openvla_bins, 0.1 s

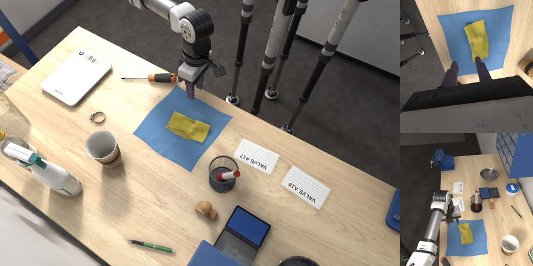R -15 -129 876, -3 56 83, -50 71 -50, 40. Camera 855, -3 -46 -89

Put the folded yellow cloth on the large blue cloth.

done
